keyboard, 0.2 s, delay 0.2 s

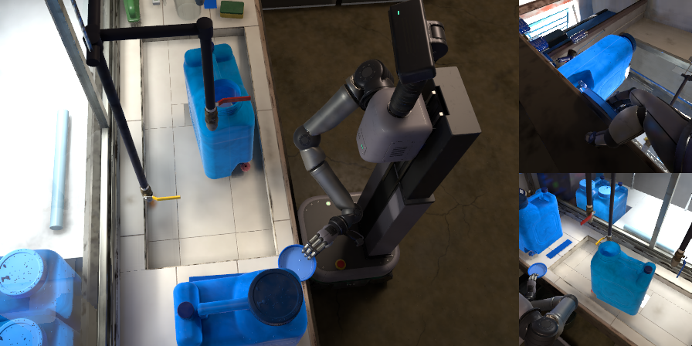R 235 1579 528, -62 54 -57, -41 -84 -36, 50, tips 12 8 105, 17 70 105, 3 70 105, -11 72 102. Camera 1566, 4 89 46, 100 -4 0

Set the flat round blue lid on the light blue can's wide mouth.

> a1 r2 s1 x15 thumb 0 3 0 index 0 -4 0 middle 0 -4 0 ring 0 -4 0
